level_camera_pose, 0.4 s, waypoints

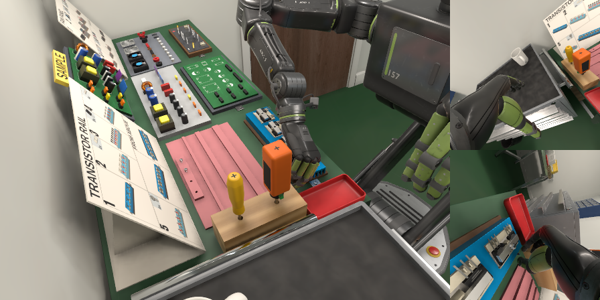R 100 602 529, -40 86 -30, 60 0 -80, 5, tips 15 32 124, 16 61 125, 6 43 75, -10 40 66, -22 39 59. L 244 307 293, 0 100 0, 87 0 49, 96, tips 15 12 123, 21 -106 124, 4 -106 125, -13 -107 122, -28 -104 102. Base. Camera 1431, -7 68 73, 100 10 0
R525651382460586470560500420005t500500500i500500500m500500500r500500500l500500500 L561577323500600500587500549096t500500500i500500500m500500500r500500500l500500500 B500500500

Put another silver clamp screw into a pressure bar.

R525654382460586470560500420005i500501500l499499500
